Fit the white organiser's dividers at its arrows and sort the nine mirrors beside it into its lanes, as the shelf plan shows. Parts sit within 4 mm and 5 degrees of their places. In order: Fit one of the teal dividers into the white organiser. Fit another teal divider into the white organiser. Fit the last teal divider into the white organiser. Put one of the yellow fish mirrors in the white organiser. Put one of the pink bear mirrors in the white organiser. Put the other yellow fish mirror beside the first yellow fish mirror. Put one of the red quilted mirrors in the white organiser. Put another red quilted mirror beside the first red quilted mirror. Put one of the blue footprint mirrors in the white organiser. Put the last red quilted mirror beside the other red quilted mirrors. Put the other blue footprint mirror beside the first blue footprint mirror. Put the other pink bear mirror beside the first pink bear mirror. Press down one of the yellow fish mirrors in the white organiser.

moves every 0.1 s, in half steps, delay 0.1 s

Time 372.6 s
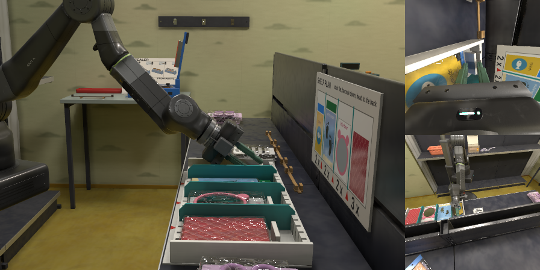C512 R536575515582558499558418499022e430476541

R496496502
R496492500500500502500
R498486500
R498480500
R498472502
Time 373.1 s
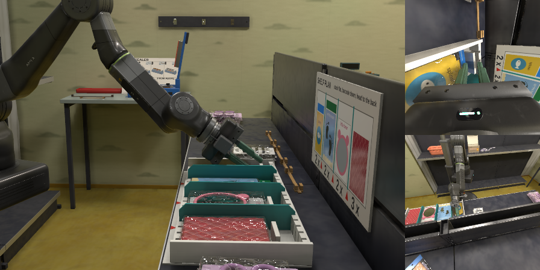C512 R536573515581558498558419499022e428474540

R494462502500500496500
R492452501500500494500
R488446503500500494500
R480448507501500492506
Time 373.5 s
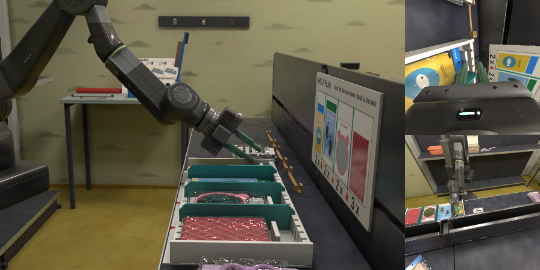C512 R535565515583556498556417499022e423469541

R467454520501500492500
R456462533499500492514
R443472544498500494500
R435480550500500494522
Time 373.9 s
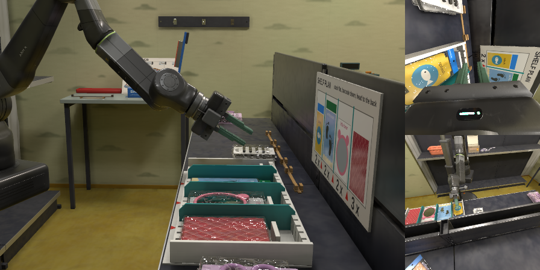C512 R527555520586551498551414499028e415460546

R430484551500500494500
R432484552498500494509
R432482554498500494500
R430478555500500494508
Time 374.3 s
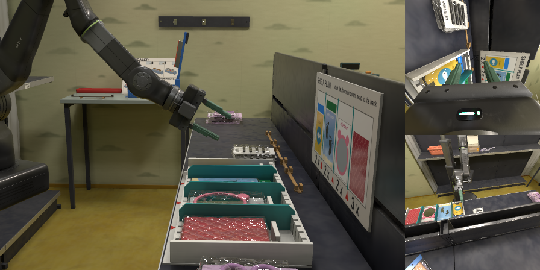C512 R513552531588547498547412499053e405452553

R426478555500500494500
R426480555500500494508
R428478555500500494500
R428476555500498494508
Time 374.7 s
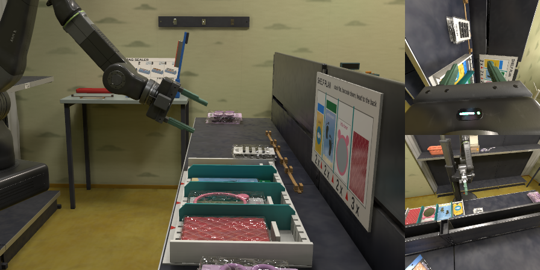C512 R497547542590543498543410499069e392445559

R430480551500498494500
R437484546500500494503
R452488535500500496500
R468490524
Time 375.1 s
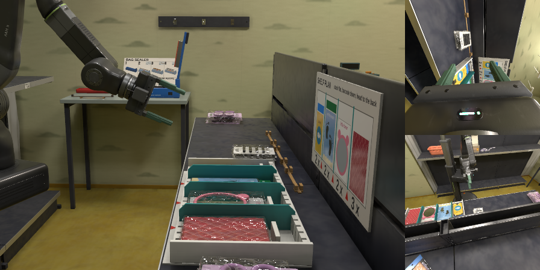C512 R482543553592539498538408499080e381441563

R485494511
hold
hold
hold
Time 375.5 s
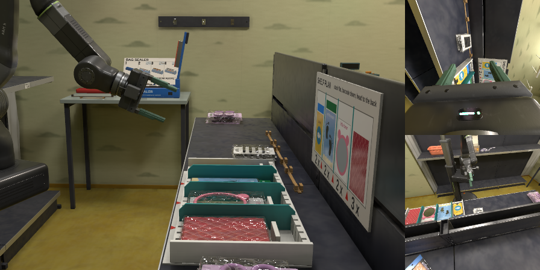C512 R480543554592538499538408499080e378440563

R498498502498500498500
hold
R498500500500500500500
R498500500
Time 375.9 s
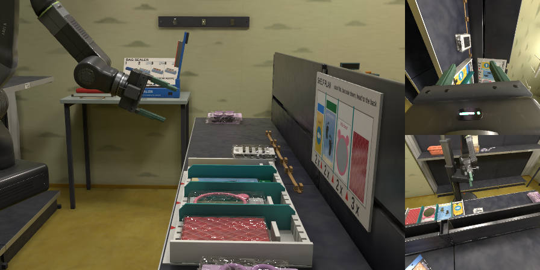C512 R480543555593538498538407500080e379440563

hold
hold
hold
hold
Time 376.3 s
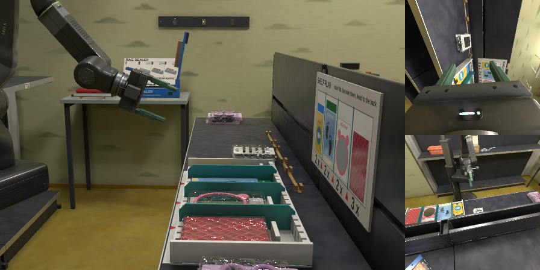C512 R480543554593538498538407499080e379440563

hold
hold
hold
hold
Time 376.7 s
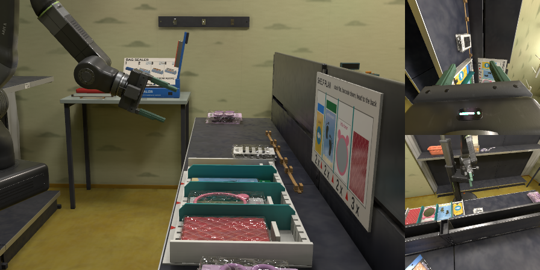C512 R480543554593538498538407499080e379440563

done
